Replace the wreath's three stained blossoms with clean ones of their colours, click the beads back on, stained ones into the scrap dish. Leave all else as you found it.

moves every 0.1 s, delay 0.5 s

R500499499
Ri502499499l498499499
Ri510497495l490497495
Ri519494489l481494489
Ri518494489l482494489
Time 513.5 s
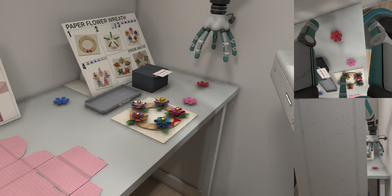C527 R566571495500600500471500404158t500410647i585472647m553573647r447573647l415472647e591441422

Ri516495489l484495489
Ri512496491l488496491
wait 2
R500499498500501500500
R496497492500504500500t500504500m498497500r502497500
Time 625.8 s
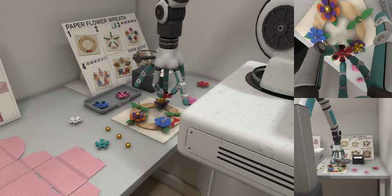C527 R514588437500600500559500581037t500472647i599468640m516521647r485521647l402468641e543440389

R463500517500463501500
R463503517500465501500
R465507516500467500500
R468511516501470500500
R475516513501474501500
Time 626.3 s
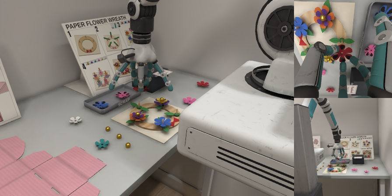C527 R493588447500600500493500600037t500472647i598468640m515521647r485521647l402468641e533447395

R483519509500479501500
R490518504500488501500
R496517501
R499516500
R501516500
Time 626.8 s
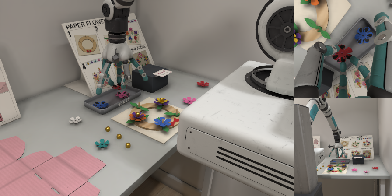C527 R473591456501600500433501575037t500472647i598468640m515521647r485521647l402468641e521457401

R501512500
R501508500
R500503500
hold
hold
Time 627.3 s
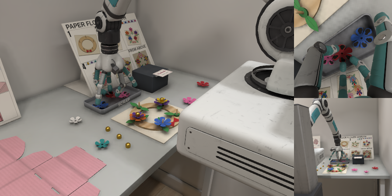C527 R467602459500600500420500560037t500472647i598468640m515521647r485521647l402468641e515467406

hold
hold
hold
hold
hold
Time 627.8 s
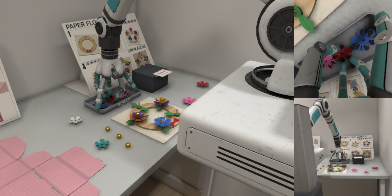C527 R467605459500600500420500560037t500472647i598468640m515520647r484521647l402468641e515468407

R501499500
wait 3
Ri499501501r503496498
Rt500502498i502500499m499499498r501499498l497499498
Rt500496499i505499497m503505499r497505499l491497493
Rt500491500i511497492m506510500r494509500l488496491
Rt500489501i511496491m507511501r493510501l488496490
Rt500493500i509497492r495507500
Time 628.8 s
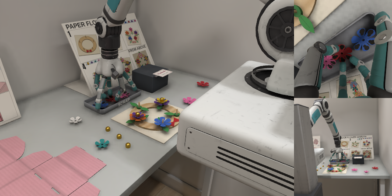C527 R467605459500600500420500560037t500472647i599468640m515520647r484521647l402468641e515468407

Rm502503500r498503500
Ri503499498
hold
hold
R501496500t500497500m502503500r498502500
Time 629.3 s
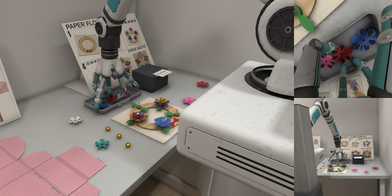C527 R467605459500600500420500560058t500462647i610464631m522530647r478530647l389464630e515468407

R501491499
R502483499500501500500
R504474500500503500500m501501500
R512464504500511500500
R521458508500520500500
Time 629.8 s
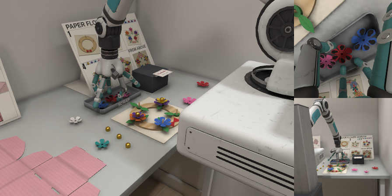C527 R467604459500600500420500560061t500461646i613463629m522531647r477531647l387463629e515468407

R534462515500526500500
R545471521500531500500
R552483524499534500500
R554492524500536500500
R555497524500538499500
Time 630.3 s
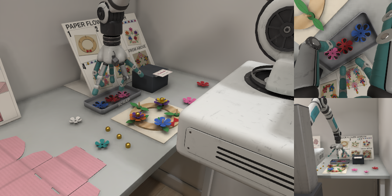C527 R472588460500600500431500573066t500459646i613463629m524533647r476533647l387463629e522458402

R555499525500538499500
R555500525500536500500
R554499525500534500500
R554499526500531499500
R554500525500526499500
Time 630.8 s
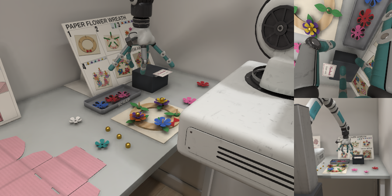C527 R500580473499600500491500600066t500459646i613463629m524533647r476533647l387463629e537451404

R554500524500519499500
R554500524501511499500
R555505522501505500500
R553510521
R544518518
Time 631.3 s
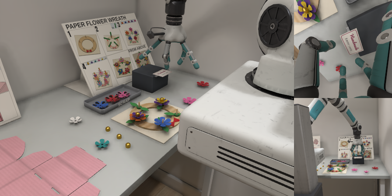C527 R527580486500600500547501588066t500459646i613463629m524533647r476533647l387463629e547452410

R532523513
R518523507
R508519502
R502510499
hold
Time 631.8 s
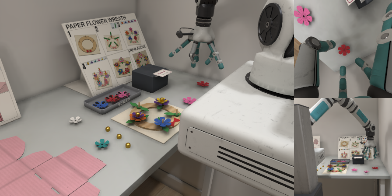C527 R558585500499600500560501580066t500459646i613463629m524533647r476533647l387463629e562460420

hold
R500499499
hold
hold
R500498498
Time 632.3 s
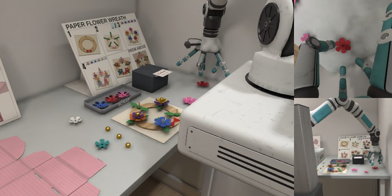C527 R564594502500600500560500580066t500459646i613463629m524533647r476533647l387463629e564465424

hold
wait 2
R500510499
R500521500500499500500
R499525500500498500500
R499522500
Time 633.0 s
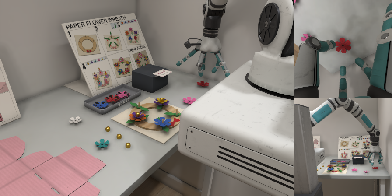C527 R563594502500600500560500580066t500459646i613463629m524533647r476533647l387463629e564465424

R500515499
R501507499
R501502499
hold
hold
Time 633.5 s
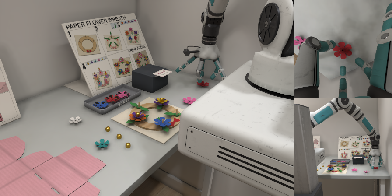C527 R563604503500600500558500581066t500459646i613463629m524533647r476533647l387463629e564471428

hold
R500498498t500501501m499498500r501498500
R500497498t500504501m497496500r503496500
Rt500505500m497496500
Rt500506500m497496500r503496500
Rt500506500m497496500r503496500
Rt500505500m497496500r503496500
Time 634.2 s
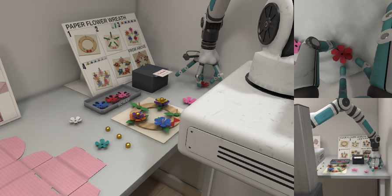C527 R563606503500600500558500581066t500459646i613463629m524533647r476533647l387463629e564473429

Rt500506500m497496500r503496500
Rt500506500m497496500r504496500
Rt500506500m497496500r504496500
Rt500506500m497496500r503496500
Rt500506500m497496500r503495500
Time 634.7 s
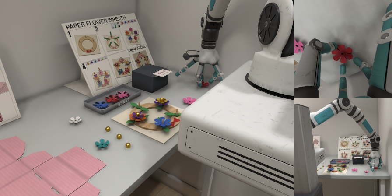C527 R563606503500600500558500581052t500467647i613463629m520528647r480527647l387463629e564473429

Rt500501500m497495500r503495500
Rt500503499m498498499r502498499l500500501
Rt500506497i498501502m497496497r503496497l504501503
Ri495502504l506502505
Ri494502505l506502506
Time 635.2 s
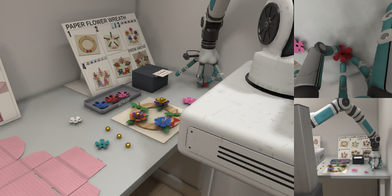C527 R563606503500600500558500581038t500475647i613463629m516522647r484522647l387463629e564472429

R500498499i494502505l503501502
R500495499i494502505l501500500
R500490498i494502505l501500501
R499480497l505502503
R498470494500499500500
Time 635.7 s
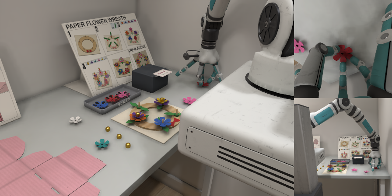C527 R563606503500600500558500581037t500475647i609465632m516522647r484522647l394465635e564473429

R494462486500498500500i499500500l501500500
R488460475500497500500
R480467461500496500500
R474479449500495500500i497501502
R471490443499495500500
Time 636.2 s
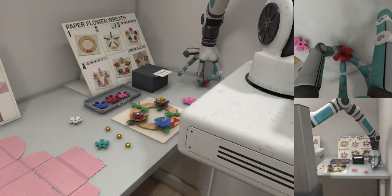C527 R563600502500600500558500581037t500475647i602467639m516522647r484522647l397467638e563467425

R471496441499495500500
R472498440499494500500
R471499440499494500500
R471500441499495500500
R471501442499495500500
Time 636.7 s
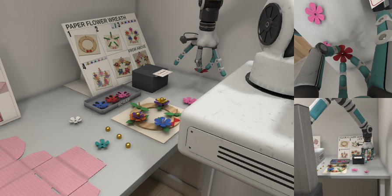C527 R553584483500600501552499585037t500475647i600468639m516522647r484522647l401467640e558449407

R473507446500496501500
R477514452500497501500
R484521466499498501500
R491524482
R497519493
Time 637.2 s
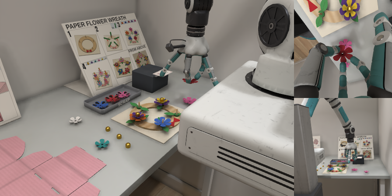C527 R536583450501600500543499590037t500475647i598468641m516522647r484522647l401467640e552439389

R499512498
R500505499500499500500
hold
R501499500
hold
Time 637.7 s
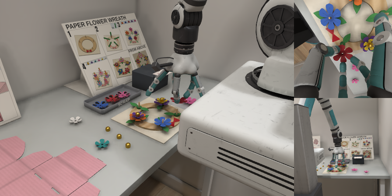C527 R527593431500600500539500592036t500475647i598468641m516522647r484522647l401467640e546440390

hold
hold
R501500500
hold
R501500501
hold
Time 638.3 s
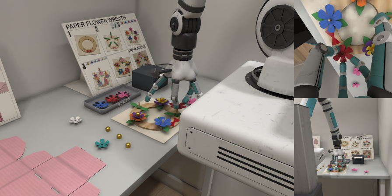C527 R527595431500600500538500592036t500475647i598468641m516522647r484522647l401467640e546441391

hold
R501499499
R501500499
R501502500
R500504500
R500504500
R501504500
R501504500
R501504500
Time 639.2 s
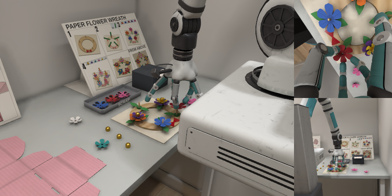C527 R527596431500600500538500592036t500475647i598468641m516522647r484522647l401467640e545441392

R500504500
R500503500
R501503500
R502504500
R501505500
